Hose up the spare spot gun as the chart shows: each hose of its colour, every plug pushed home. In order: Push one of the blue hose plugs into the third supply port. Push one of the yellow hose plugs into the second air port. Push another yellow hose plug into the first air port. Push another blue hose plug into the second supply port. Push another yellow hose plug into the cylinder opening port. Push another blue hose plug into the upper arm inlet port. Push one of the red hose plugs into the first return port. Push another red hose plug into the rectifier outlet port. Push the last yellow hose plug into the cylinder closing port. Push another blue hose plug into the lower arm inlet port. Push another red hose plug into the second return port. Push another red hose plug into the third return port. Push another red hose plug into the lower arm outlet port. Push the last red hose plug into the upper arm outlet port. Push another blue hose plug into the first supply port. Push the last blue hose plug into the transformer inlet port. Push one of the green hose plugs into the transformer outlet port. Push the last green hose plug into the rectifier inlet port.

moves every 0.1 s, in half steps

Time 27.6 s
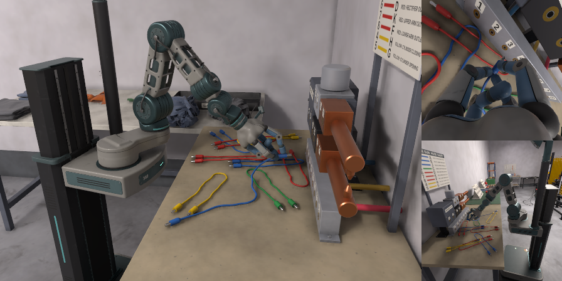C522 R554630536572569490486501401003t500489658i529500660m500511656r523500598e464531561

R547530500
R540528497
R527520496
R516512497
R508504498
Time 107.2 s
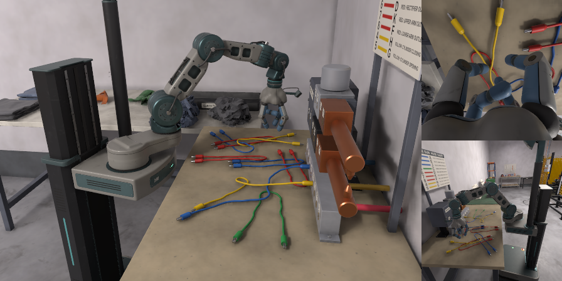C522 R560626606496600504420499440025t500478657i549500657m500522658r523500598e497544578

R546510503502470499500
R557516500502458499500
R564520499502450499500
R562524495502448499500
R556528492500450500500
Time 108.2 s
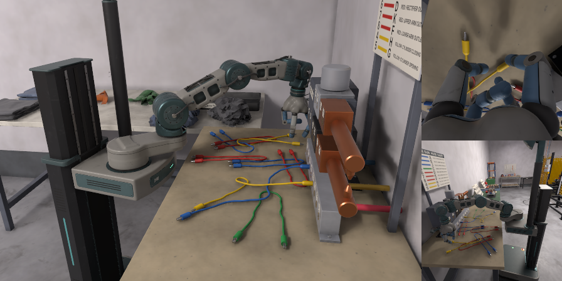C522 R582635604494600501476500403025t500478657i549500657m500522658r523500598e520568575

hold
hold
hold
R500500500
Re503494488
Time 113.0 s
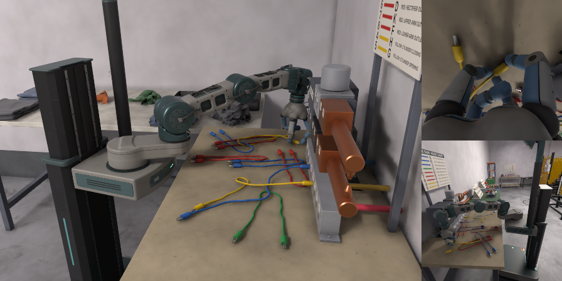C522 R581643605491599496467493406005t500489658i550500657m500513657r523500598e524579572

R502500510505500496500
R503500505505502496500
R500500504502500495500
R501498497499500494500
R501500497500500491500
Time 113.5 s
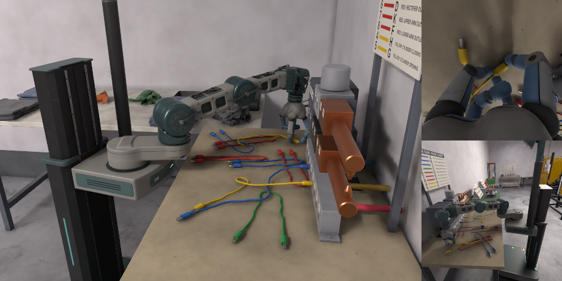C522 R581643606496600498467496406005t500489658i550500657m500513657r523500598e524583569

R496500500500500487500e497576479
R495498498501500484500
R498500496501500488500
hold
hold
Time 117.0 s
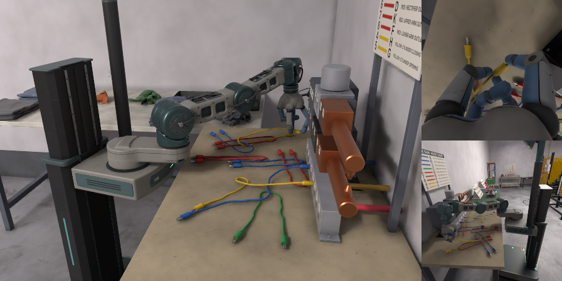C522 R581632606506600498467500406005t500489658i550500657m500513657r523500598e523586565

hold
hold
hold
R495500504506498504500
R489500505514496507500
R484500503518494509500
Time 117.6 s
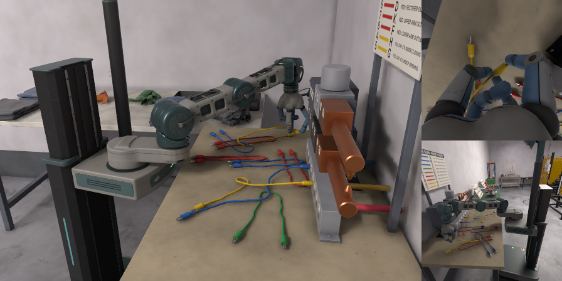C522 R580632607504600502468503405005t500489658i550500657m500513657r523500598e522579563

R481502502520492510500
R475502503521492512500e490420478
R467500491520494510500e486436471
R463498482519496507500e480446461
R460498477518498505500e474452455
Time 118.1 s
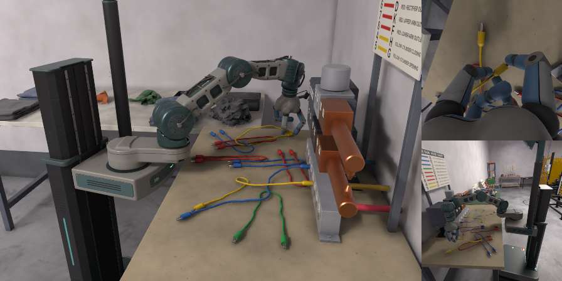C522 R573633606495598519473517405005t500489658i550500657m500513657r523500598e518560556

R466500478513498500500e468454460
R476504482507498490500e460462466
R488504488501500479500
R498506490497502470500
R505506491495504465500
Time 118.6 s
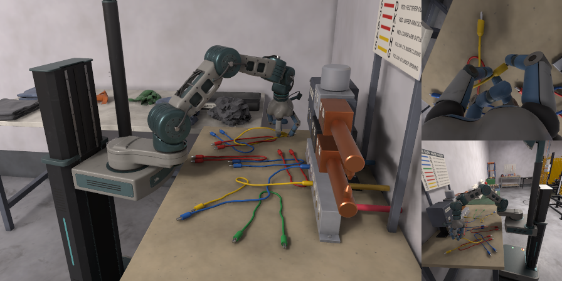C522 R568634602507597525476526406005t500489658i550500657m500513657r523500598e507550547

R507506492492504464500
R509506491493502466500
R506504495494502474500
R505502497496502482500
hold
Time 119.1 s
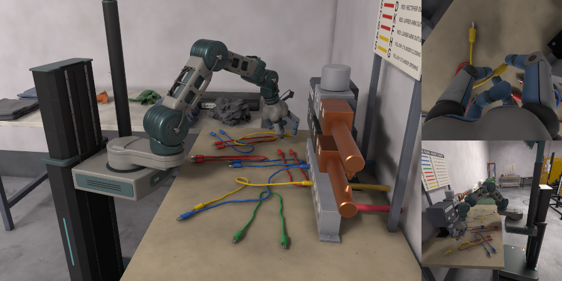C522 R570635600531593520481527406005t500489658i550500657m500513657r523500598e497545547

hold
hold
hold
R503504501496502495500
R508508498489504492500
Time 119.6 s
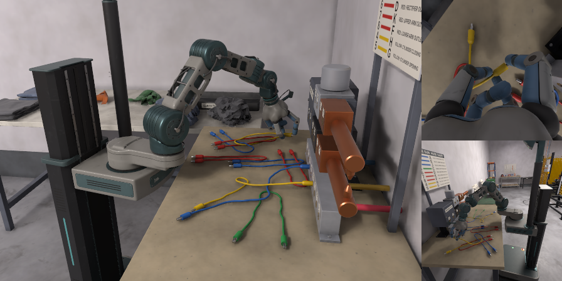C522 R571635600534592519481526405005t500489658i550500657m500513657r523500598e497545548

R513514500483508488500
R521518501476512482500
R521520501472514473500
R517520503470516468500
R512520503468516464500
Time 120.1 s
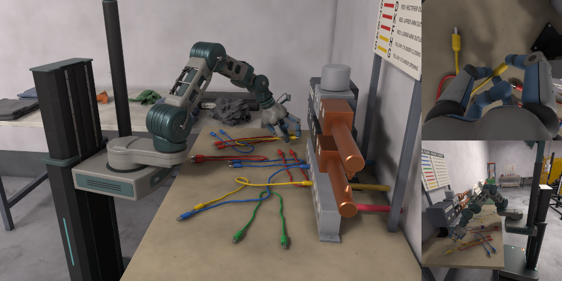C522 R576640600551586495474510404005t500489658i550500657m500513657r523500598e496550562

R510520502470514463500
R505514502477512469500t500502499
R503508501485508478500t500503498
R501504502492504488500t500504498
R500502500t500504498
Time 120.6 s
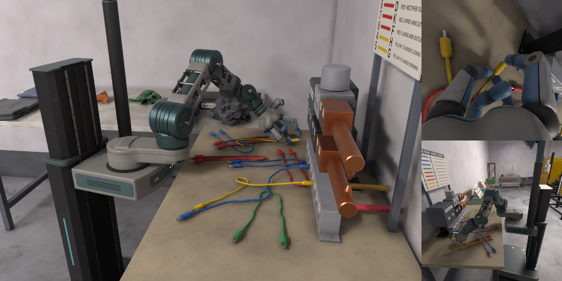C522 R578643600567570476467500406004t500490658i550500657m500513657r523500598e495557578

Rt500504498
R499500498499500498500
hold
hold
Rt500500501i498500500
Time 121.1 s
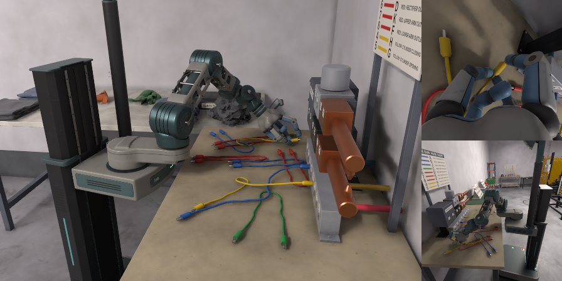C522 R578643600568569476467500406004t500491657i550500657m500513657r523500598e495558578

Ri499500501
hold
Rt500501499i499500501
Rt500499499i498500500
Rt500498500i497500500
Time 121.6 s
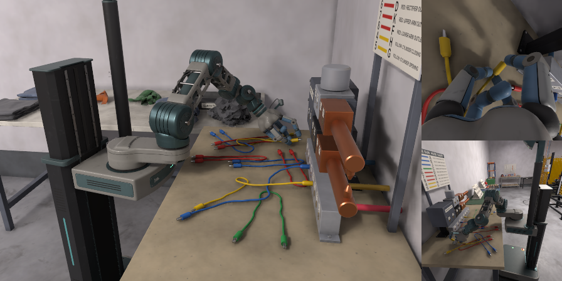C522 R578643600568569476467500406005t500489658i548500658m500513657r523500598e495558578

Rt500499499
Rt500502499i497500500
Rt500504498
Rt500503499i497500500m500498499
Rt500502500
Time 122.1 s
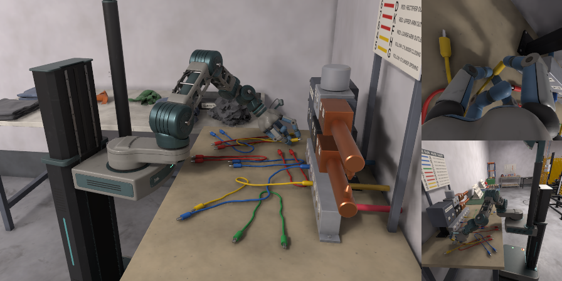C522 R578643600568569476467500406004t500489657i545500658m500512657r523500598e495558578

Ri497500500
hold
Rt500503499i497500500
Rt500498500i501500499m500503501
hold
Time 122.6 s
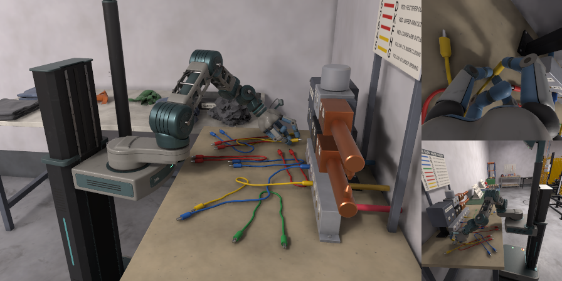C522 R578643600568569476467500406004t500490658i541500658m500513657r524500598e495558578

Rm500503501
Rt500498500i503500500m500501500
Rt500498500i503500500m500499500
Ri503500500
Ri503500500
Ri503500500
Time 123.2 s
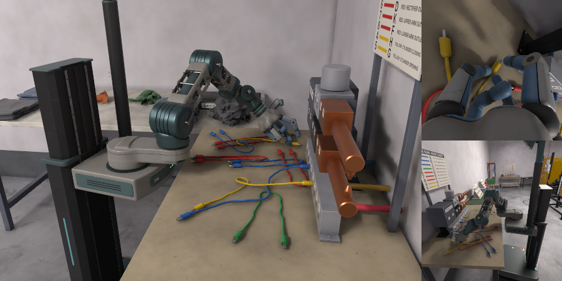C522 R578643600568569476467500406009t500486658i547500657m500514658r523500598e495558578

Ri503500500
Ri503500500
Rt500500499
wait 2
R503502501503504507500
R503504501506508513500
R503506501505510515500
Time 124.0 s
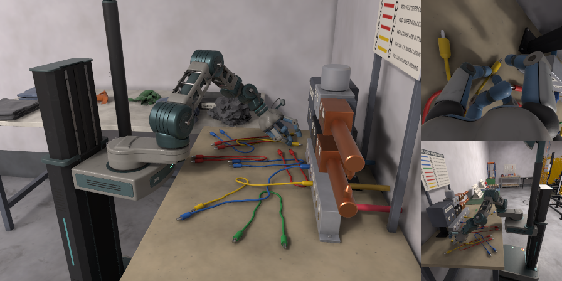C522 R578643600565572476465500406009t500486657i549500657m500514658r523500598e496558578

R503504501505508515500
R502502499504506509500
hold
hold
hold
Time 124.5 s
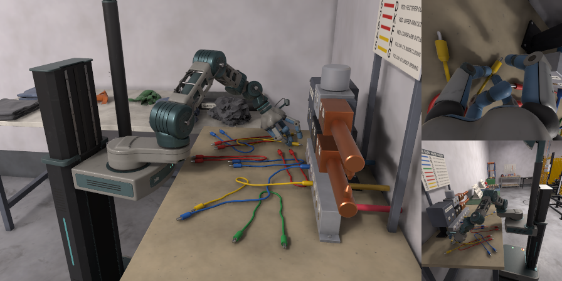C522 R578644600558577474460500408008t500486657i549500657m500513657r523500598e498558578

Rt500498500m500502500
hold
Rt500498500
Rt500497500
hold
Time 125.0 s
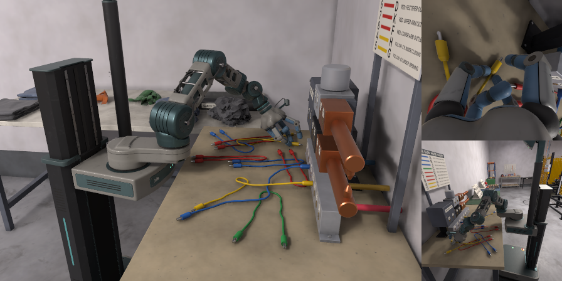C522 R578644600558577475460500408011t500484657i549500657m500514657r523500598e498558578

Rt500497501
Rt500496501
Rt500496502
hold
hold
R501498502503498505500t500501500m500504500
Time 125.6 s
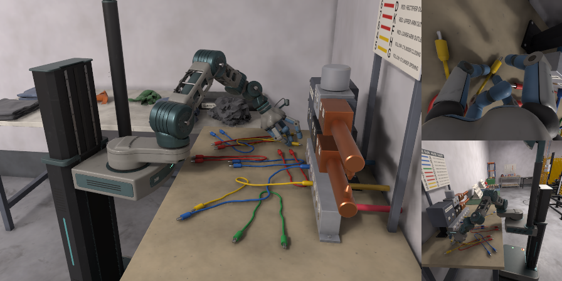C522 R578644600558577475460500408014t500482657i549500657m500515657r523500598e498558578

R503490501505498511500m500503500
R504476498508500516500t500502500
R503466496509502524500t500501500
R505462497511500528500
R505464497513500527500t500499500
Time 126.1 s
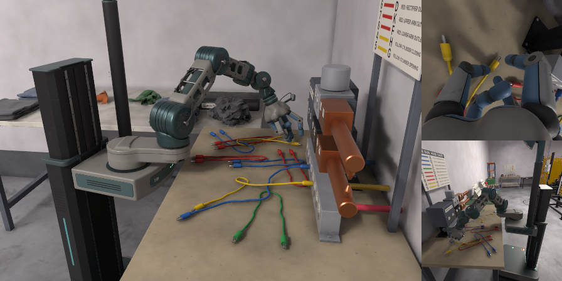C522 R579638600544588480460500408016t500483658i549500657m500517657r523500598e500554572

R504470498509500520500
R502480499506500513500
R500490500503500507500
hold
hold
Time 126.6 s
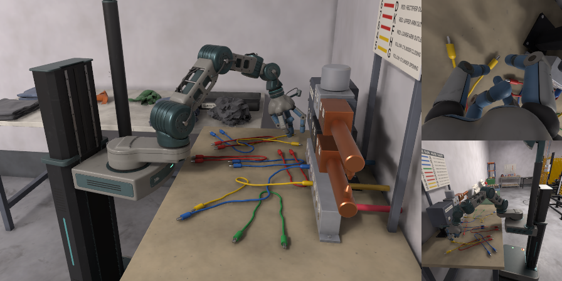C522 R579634600534593485460500408017t500482658i549500657m500517657r523500598e503553570

hold
hold
R501502502501500502500
R503504505503500505500
R507508510506502508500
R509510514509502514500
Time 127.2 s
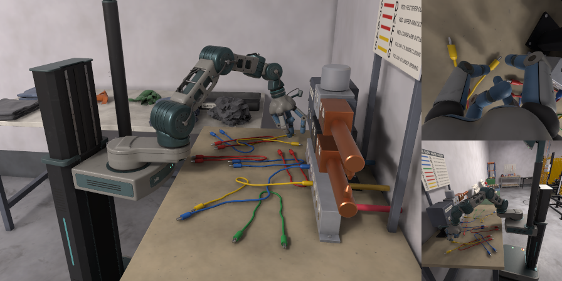C522 R579634600532594486460500408017t500482658i549500657m500517657r523500598e504554570

R509510515510502517500e528510509
R509510515510502522500e530508512
R509508514510502522500e531512510
R507504506510502522500e531514505
R504500498510500522500e529514502
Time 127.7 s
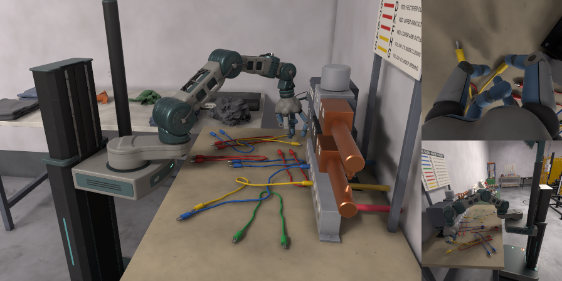C522 R581637604512599495458500409017t500482658i549500657m500517657r523500598e512557573

R501498493507500521500e525514502
R497496488505498520500
R497494484504498518500e519516498
R496494482502498514500e513512499
R494496487502498510500e506506499
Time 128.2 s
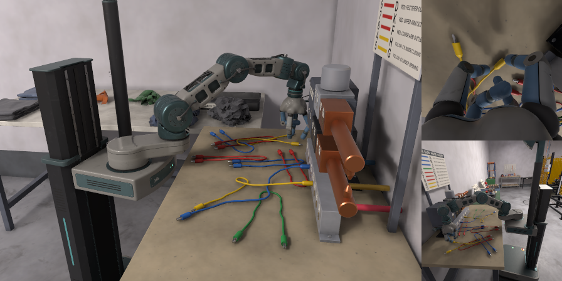C522 R580636601496600499459497409017t500482658i549500657m500517657r523500598e518561573

R497496488501500506500
R498498492
hold
hold
R499506498
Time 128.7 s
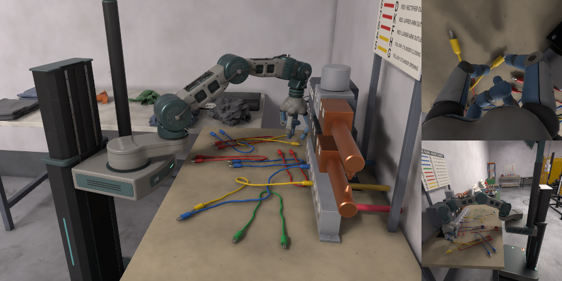C522 R579635600493600499459496409017t500482658i549500657m500517657r523500598e518562573

R500512496500498500500
R499520494500496500500
R497526495500496500500
R498526496
R498520496
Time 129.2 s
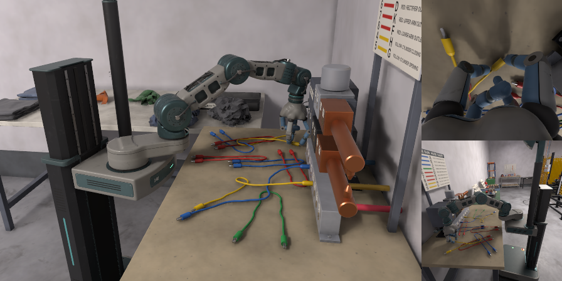C522 R579641599493600499461496408017t500482658i550500657m500517657r523500598e518562572

R499514498
R500508500
R500506500
hold
hold
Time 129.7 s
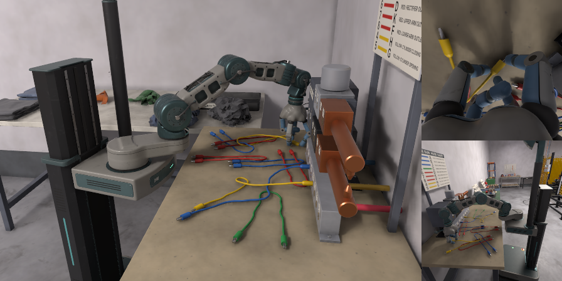C522 R579643599493600499461497408017t500482658i550500657m500517657r523500598e519562572

hold
hold
R500500500502500504500
R500500500503500505500
R501500497503500505500
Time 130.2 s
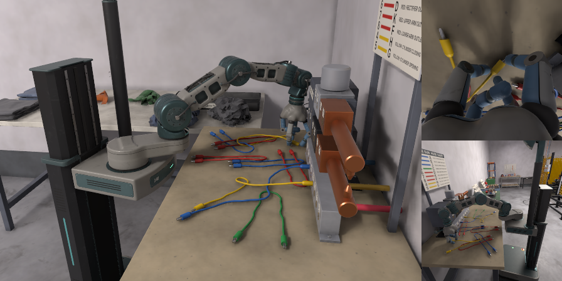C522 R579642599491600500461497408017t500482658i550500657m500517657r523500598e519563572

hold
hold
hold
Rt500502500m500498500
hold
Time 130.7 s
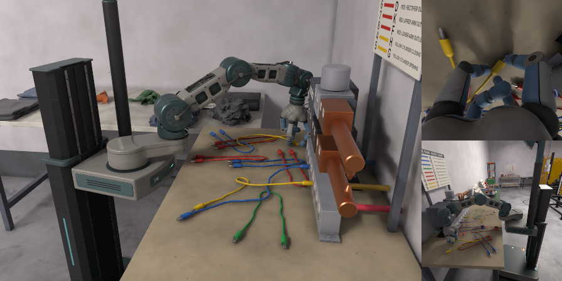C522 R579642598490600500461497408015t500483658i549500657m500517657r523500598e520564571

hold
Rt500502500
Rt500502500m500498500
hold
Rt500502500
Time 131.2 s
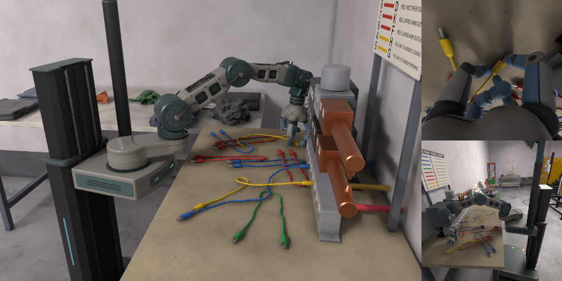C522 R579642598490600500461497408011t500485658i549500657m500515657r523500598e520564571

Rt500502500m500498499
Rm500497499
Rt500502500
Rt500502500
Rm500498499
Rt500502500m500497499
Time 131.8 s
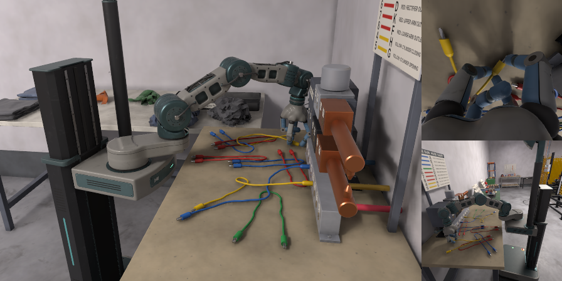C522 R579642598490600500461497408006t500487658i549500657m500512657r523500598e520564571

hold
R499502503498500496500
R497502504496500486500t500503499
R495502504489498472500m500497499
R492502502482500456500
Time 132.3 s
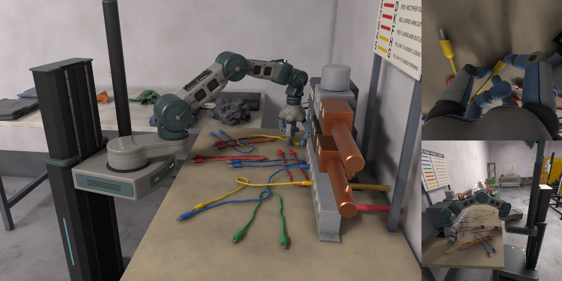C522 R579643599500600497461498408005t500488659i550500657m500511656r523500598e515558574

R489500501477500442500t500504498
R489500501475498437500t500506497m500496498
R489502501472498436500
R490502502473500438500
R493500503479498446500
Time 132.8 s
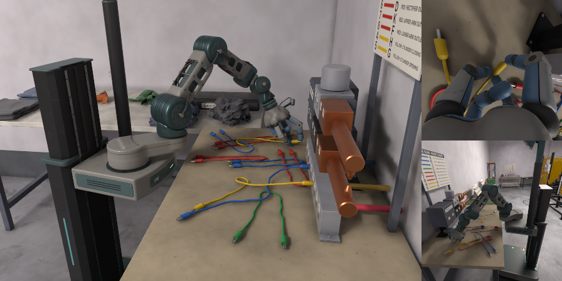C522 R578643599551583477460499408003t500489658i550500657m500511656r523500598e497546585

R495500503484498461500
R498502501489500476500
R499500503495500489500
hold
hold
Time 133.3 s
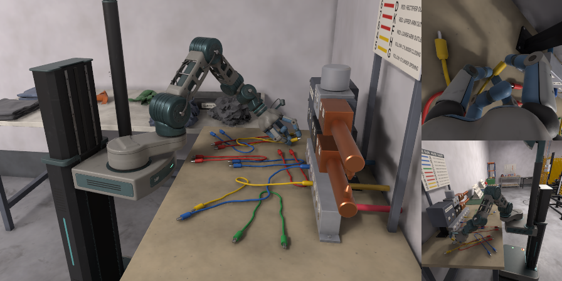C522 R578643599566570472461500408003t500489658i550500657m500511657r523500598e494548592

hold
hold
R500496500t500502499m500487494
R500494500
R500494500t500503499m500486493
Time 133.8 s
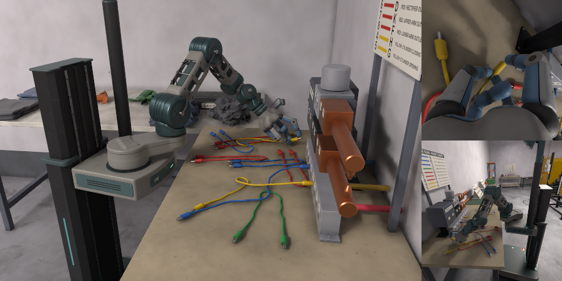C522 R578642599566570472461500408003t500489658i550500657m500510657r523500598e494548592

Rt500506498m500484491
Rt500508497m500484490
Rt500510495m500484490
hold
Rt500504497i491500502m500490494
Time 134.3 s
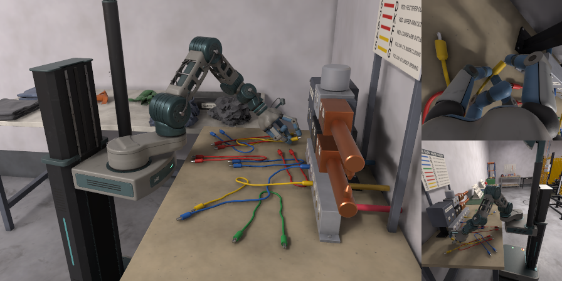C522 R578642599566570472461500408002t500489659i550500657m500509656r523500598e494548592

Rt500505496i492500502m500486491
Rt500507495i492500502m500484490
Rt500510495i490500501m500484490
Rt500513494i489500500m500484490
Rt500516494i488500500
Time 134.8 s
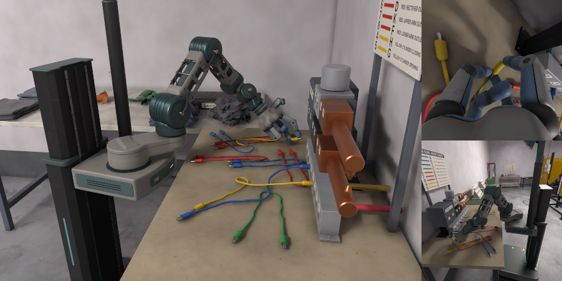C522 R578642599566570472461500408002t500488658i544500660m500508655r523500598e494548592

Rt500518493
hold
Rt500501498i492500499m500491495
Rt500501497i494500499m500485492
Rt500501495i494500499m500484490
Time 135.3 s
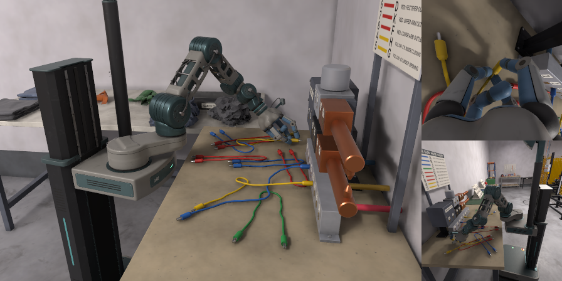C522 R578642599566570472461500408002t500488659i535500661m500509656r523500598e494548592

Rt500505494i494500499m500484490
Rt500509493i493500499m500484489
Rt500514494i493500499m500484490
Rt500516496i489500496
Rt500512499i487500495
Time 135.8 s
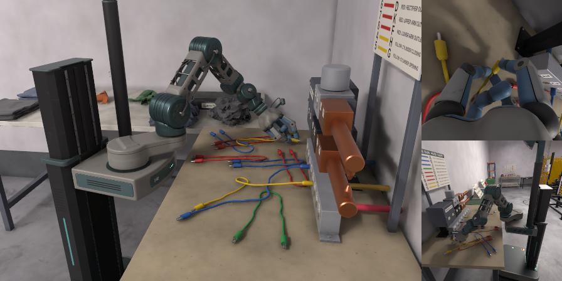C522 R578642599566570472461500408001t500486657i533500661m500506654r523500598e494548592

Rt500511499
Rt500515496m500484490
Rt500516493
Rt500517490
hold
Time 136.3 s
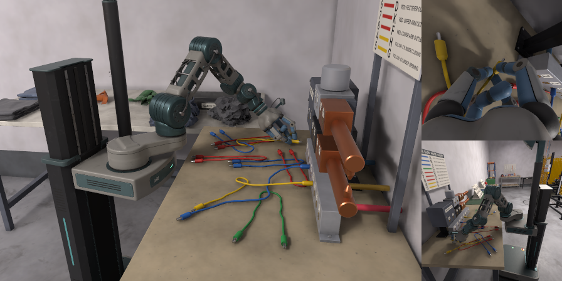C522 R578642599566570472461500408000t500491660i525500658m500510657r524500598e494548592

hold
hold
hold
hold
hold
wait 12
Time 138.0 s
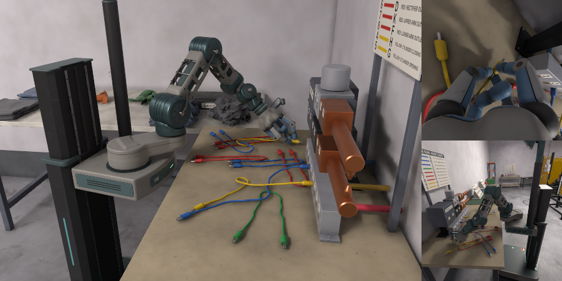C522 R578642599566570472461500408000t500490660i525500658m500509657r523500598e494548592

hold
R500492500
R499480498
R496464495501500502500
R489454492503498505500
R480448481506496513500
